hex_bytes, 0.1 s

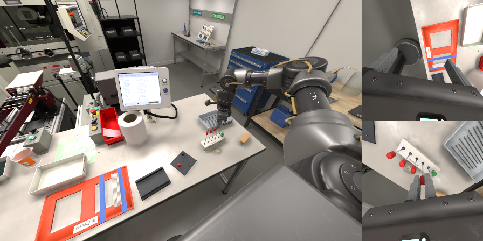R 219 554 554, 0 100 0, 17 0 99, 11. L -535 375 28, 0 100 1, -2 -1 100, 110. Base. Camera 723, 0 69 73, 100 0 0

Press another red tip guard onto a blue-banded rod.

80280281C800800800FFF800800800800800800000800800800
